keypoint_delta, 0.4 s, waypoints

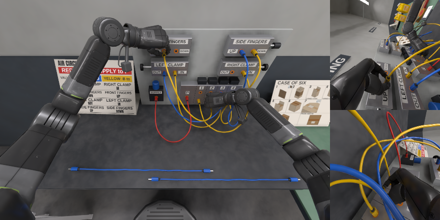R 244 535 524, 9 71 70, -98 17 -4, 3, tips 12 34 124, 16 58 125, 7 45 63, -10 43 56, -22 42 51. L -5 251 528, 26 72 64, -94 34 1, 3, tips 15 -34 124, 16 -58 126, 6 -45 63, -10 -43 56, -22 -42 51. Base. Head 0 48. Camera 619, 0 75 67, 100 0 0

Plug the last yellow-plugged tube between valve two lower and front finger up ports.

R501502505496494506504493506t503519494i503482493m500500500r500500500l500500500 L501508498500482518491485518t501486496i502515495r500500500l500500500 B500500500
